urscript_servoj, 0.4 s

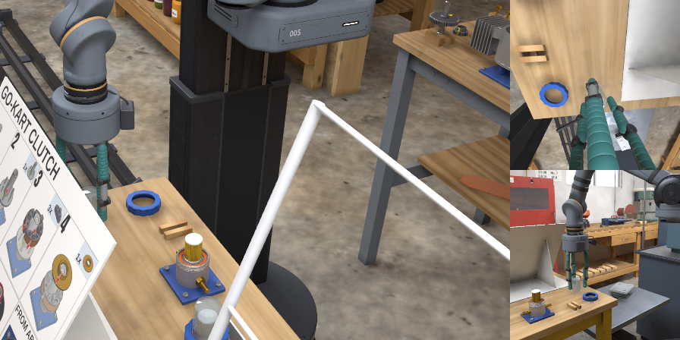R joints 64 5 48 112 -6 24 -114, 257 -468 33, 0 0 -100, 63 -78 0, 53. Torso joints 853. Camera 1233 -810 772, -70 47 -54, 51 85 8
servoj([1.1124, 0.0895, 0.8418, 1.9465, -0.0979, 0.4103, -1.9892])
rq_move(150)
set_torso([0.853])

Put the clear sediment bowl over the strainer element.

servoj([1.1119, 0.0888, 0.8435, 1.9416, -0.0989, 0.4140, -1.9889])
rq_move(166)
